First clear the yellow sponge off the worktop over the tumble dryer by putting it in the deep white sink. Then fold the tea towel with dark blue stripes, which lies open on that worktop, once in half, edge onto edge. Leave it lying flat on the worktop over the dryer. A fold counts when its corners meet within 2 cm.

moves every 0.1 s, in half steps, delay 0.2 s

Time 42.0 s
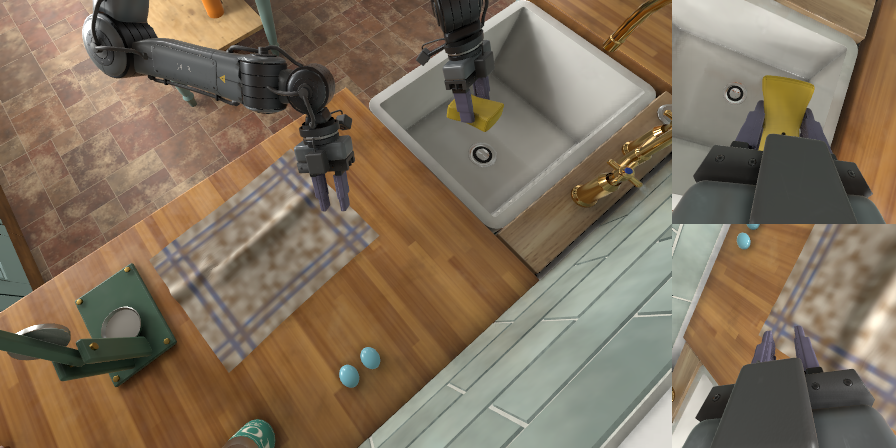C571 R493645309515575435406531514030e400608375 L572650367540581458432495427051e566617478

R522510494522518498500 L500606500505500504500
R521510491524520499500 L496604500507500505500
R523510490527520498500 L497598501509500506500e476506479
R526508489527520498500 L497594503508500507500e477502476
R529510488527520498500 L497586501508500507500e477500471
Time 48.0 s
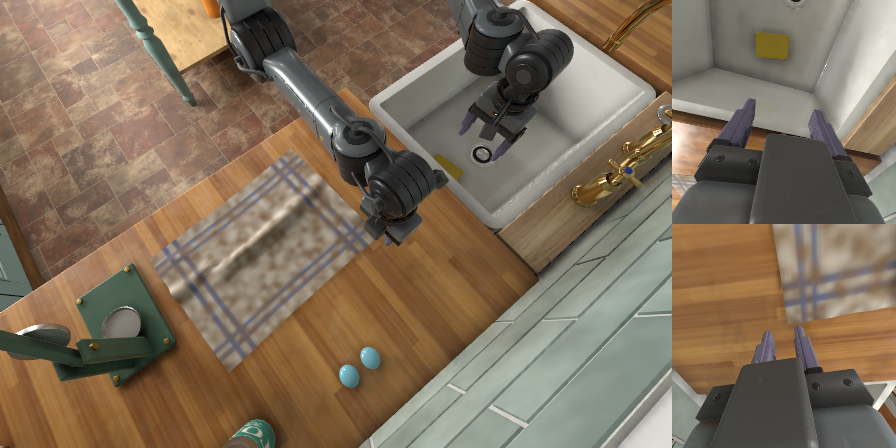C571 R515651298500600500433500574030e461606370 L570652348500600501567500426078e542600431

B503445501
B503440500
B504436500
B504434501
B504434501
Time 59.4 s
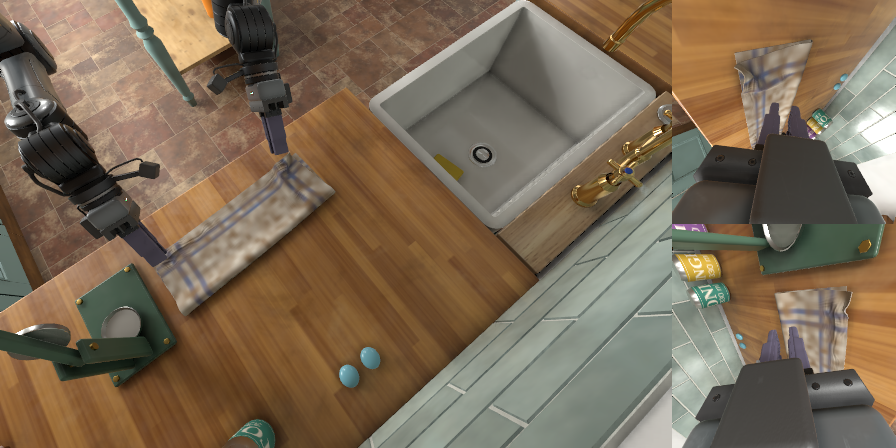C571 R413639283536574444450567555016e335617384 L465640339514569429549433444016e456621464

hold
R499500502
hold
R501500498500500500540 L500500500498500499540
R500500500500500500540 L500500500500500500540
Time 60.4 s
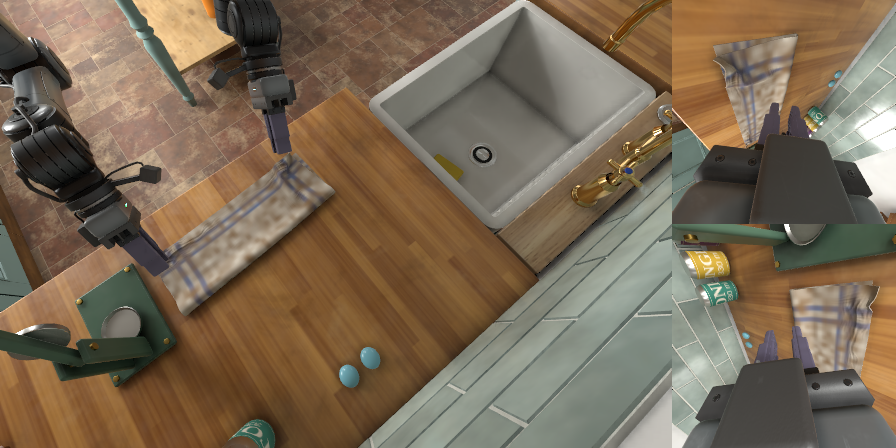C571 R416636280536574444450567556032e341621378 L467636337513569429549433444016e457622459

R500500500500500500540 L500500500500500500540
R500500500500500500538 L500500500500500500540
L500500500500500500539
hold
hold
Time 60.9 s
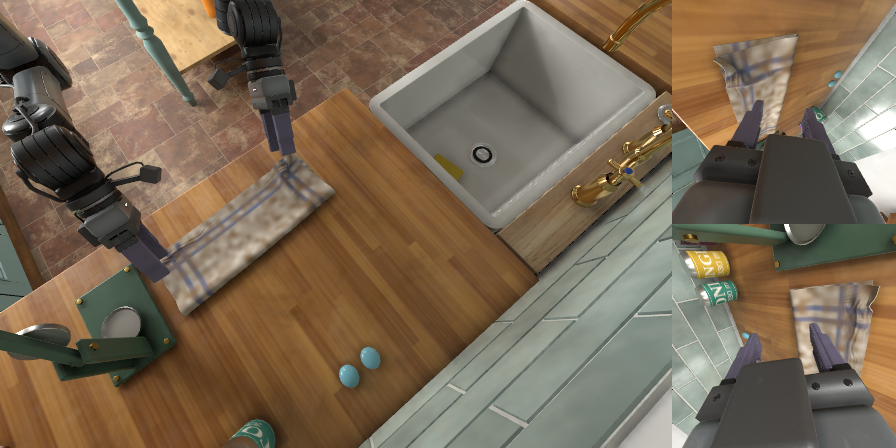C571 R416636280536574444450567556077e342621378 L467636337513569429549433444064e457622459

hold
hold
hold
hold
hold
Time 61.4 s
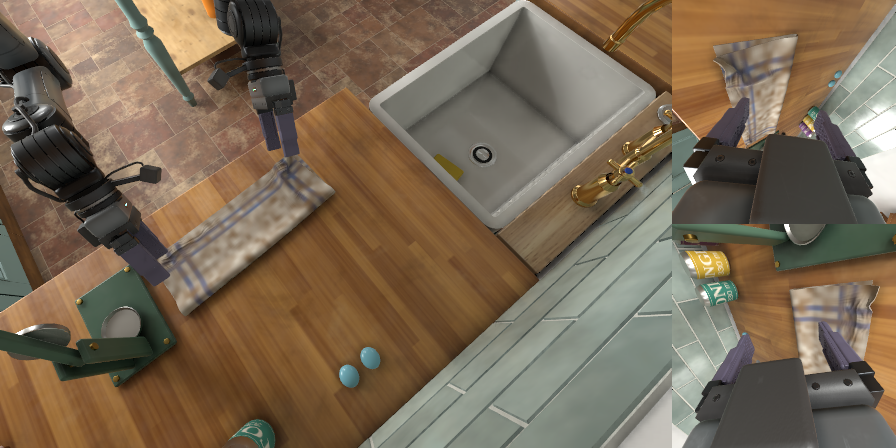C571 R416636280536574444450567556094e342621378 L467636337513569429549433444094e457622459

hold
hold
hold
hold
hold
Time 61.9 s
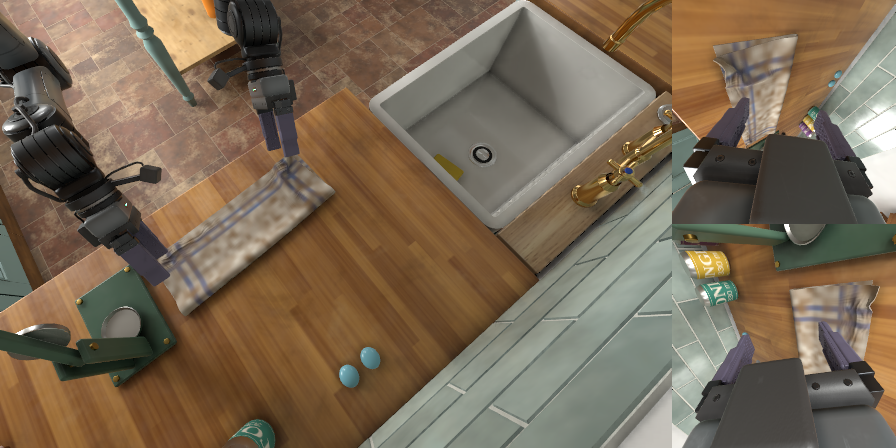C571 R416636280536574444450567556094e342621378 L467636337513569429549433444094e457622459

done
